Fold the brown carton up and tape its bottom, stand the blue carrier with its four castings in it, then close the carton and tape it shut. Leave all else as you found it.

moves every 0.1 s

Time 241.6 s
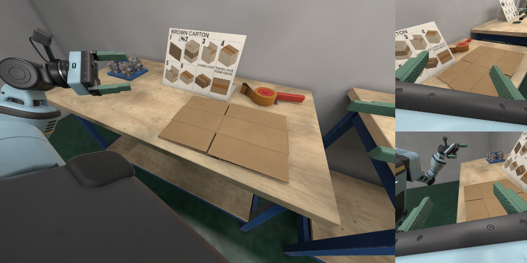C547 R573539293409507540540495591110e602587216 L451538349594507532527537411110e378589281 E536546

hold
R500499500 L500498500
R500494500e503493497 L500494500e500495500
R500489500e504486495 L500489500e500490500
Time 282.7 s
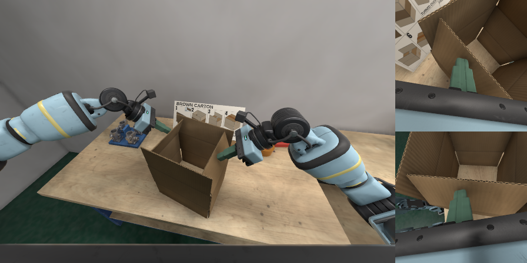C542 R519590321432573510515500599000e615588279 L473590350566574515522500402000e383553288 E500541

R479518509499504497500 L520519490
R480523509499504496500 L519521491
R483526508499503496500 L516520493
R487528506499503496500 L511518495
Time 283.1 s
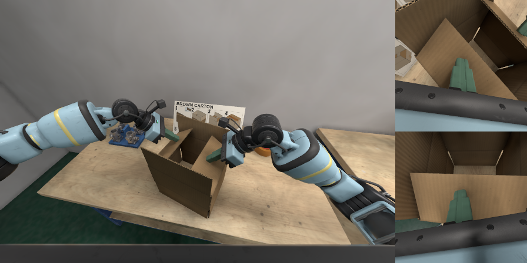C542 R511599325436576514520499598000e607591283 L480597346566574515522500402000e385556290 E500541

R491528504499504497500 L507513497
R495524502499503497500 L501505500
R498514500499502498500 L490490506
L481479510
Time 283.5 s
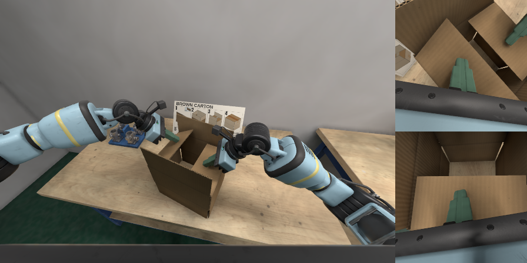C542 R509606326440578516525499597000e604594282 L479595347565574515522500402000e385557290 E500541

L484484508
L493495503
L499499501
hold
hold
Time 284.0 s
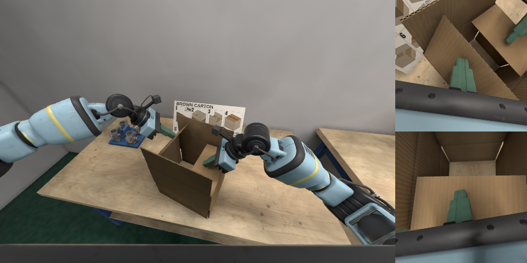C542 R509606326440578516525500597000e604594282 L476593348565574515522500402000e384555289 E500541

hold
L500500501
hold
L501500501
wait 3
L506495501500492500540
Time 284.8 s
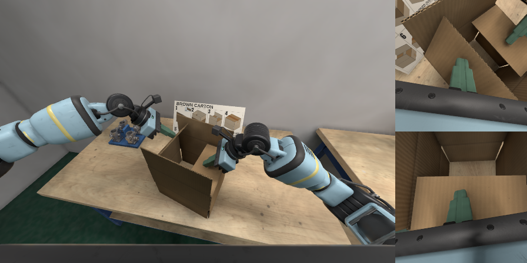C542 R509606326440578516525500597000e604594282 L476593348565574515522500402000e384555289 E500541

L511491501499485501540e501485502
L513490500499482501540
L513492500499482501540
L513495500499482501540
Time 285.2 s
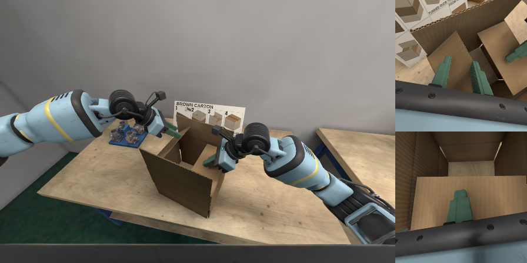C542 R509606326440578516525499597000e604594282 L481589349558576530545500411042e385549290 E500541

L513497501499481502540
R500502500 L511500503498481502540
L511501504498482501500
L510503504498482501500
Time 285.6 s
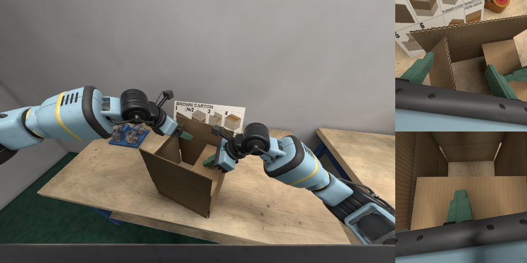C542 R509606326440578516525500597000e604594282 L486588350546578543568500427096e391546295 E500541

L510504504499481501500
L510505502499481501500
L512506500498483501500
L515510496498488501500e523500512
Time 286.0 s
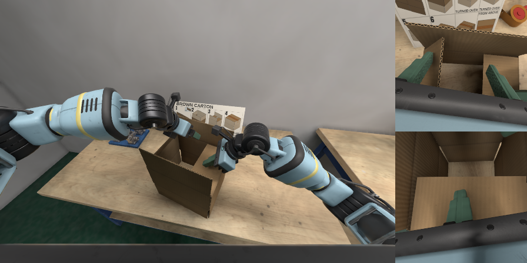C542 R509606326440578516525500597000e604594282 L491590351532579552586500448097e400546300 E500541

L519516492499493500500e521503510
L519522490500497500500
L518526491
L514528493
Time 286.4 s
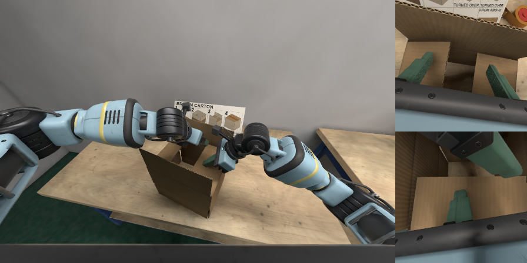C542 R509606326440578516525500597000e604594282 L498599348527580554589501454097e409549304 E500541

L509526495
R501498499 L505518497
R504492498500499500500 L502511498
R512482496500497502500 L501505499
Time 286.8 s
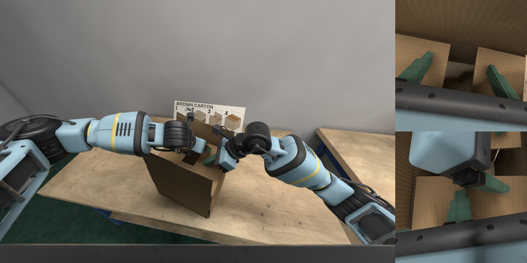C542 R510605325440578515524500597000e605593282 L501606347527579554589501454097e411554304 E500541

R521473495501495505500
R530466495501494506500
R533463496501493506500
R525463506501491504500
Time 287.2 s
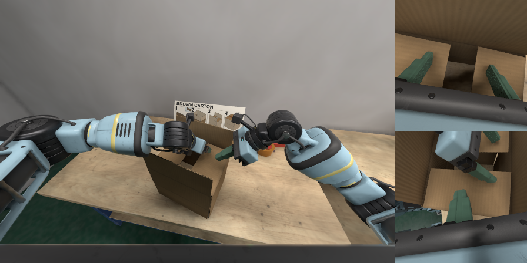C542 R521591323432573511516500599000e615587279 L501606347527579554589500454096e411554304 E500541

R515465518500489503500
R509470531500487501500
R507476540500487500500 L499504500
R504485544500486500500
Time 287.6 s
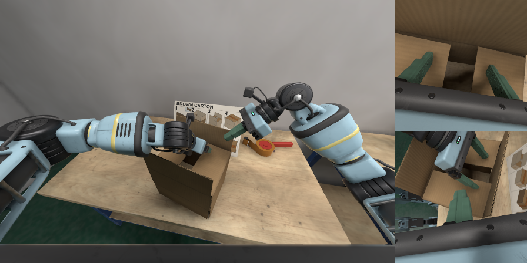C542 R526577335429571498497500600000e611579288 L501606347528579554589500454096e411554304 E500541

R502495544500484500500
R499502541500485500500
R496504538500486499500
R493507531500487499500
